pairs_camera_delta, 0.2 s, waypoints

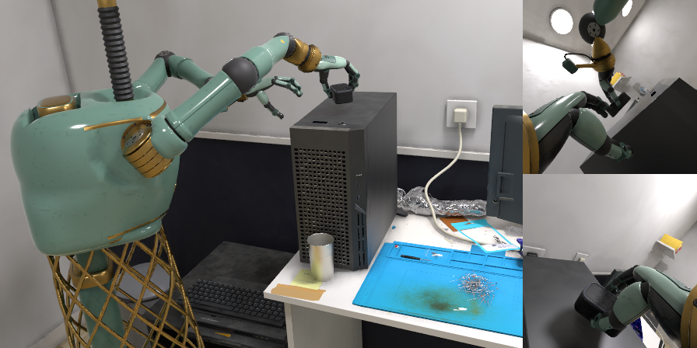R 197 -208 1389, 35 72 60, 92 -39 -7, 40, tips 12 8 105, 17 61 105, 3 60 105. L 69 -177 1437, 78 62 7, -58 68 44, 62, tips 13 -2 105, 18 -77 105, 3 -76 105. Camera 1520, -9 -92 -38

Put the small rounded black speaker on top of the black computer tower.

R: position x=+1 y=+20 z=+10 grip=-14 thumb thumb_x=+1 thumb_y=+22 thumb_z=-3 index index_x=+0 index_y=-13 index_z=-3 middle middle_x=+0 middle_y=-7 middle_z=-2 | L: position x=+0 y=+0 z=+1 grip=+1 thumb thumb_x=+0 thumb_y=+0 thumb_z=+0 index index_x=+0 index_y=+0 index_z=+0 middle middle_x=+0 middle_y=+0 middle_z=+0
